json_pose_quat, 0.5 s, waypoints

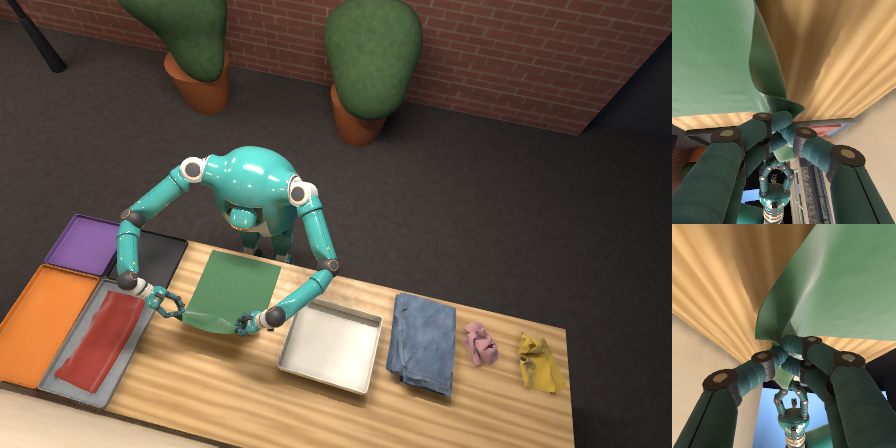R 575 -130 982, 12 67 -74, -99 3 -14, 0, tips 0 -6 145, 12 6 145, -12 4 146. L 575 123 982, 13 -67 -73, 99 3 15, 0, tips 0 6 145, 12 -1 145, -12 -3 147. Base. Camera 848 501 2483, -48 -6 -87, -23 97 5
{"right": {"position": [0.575, -0.130, 0.982], "rotation": [0.302, -0.667, 0.651, 0.202], "gripper": 0.000, "thumb": [0.000, -0.006, 0.145], "index": [0.012, 0.006, 0.145], "middle": [-0.012, 0.004, 0.146]}, "left": {"position": [0.575, 0.123, 0.982], "rotation": [0.304, 0.667, 0.649, -0.201], "gripper": 0.000, "thumb": [0.000, 0.006, 0.145], "index": [0.012, -0.001, 0.145], "middle": [-0.012, -0.003, 0.147]}, "base": [0.000, 0.000, 0.000]}

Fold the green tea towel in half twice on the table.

{"right": {"rotation": [0.302, -0.667, 0.651, 0.201], "thumb": [0.000, 0.019, 0.129], "index": [0.012, -0.012, 0.136], "middle": [-0.012, -0.016, 0.135]}, "left": {"position": [0.575, 0.123, 0.983], "rotation": [0.304, 0.668, 0.650, -0.200], "thumb": [0.000, -0.019, 0.130], "index": [0.012, 0.016, 0.135], "middle": [-0.012, 0.018, 0.135]}, "base": [-0.001, 0.000, 0.000]}
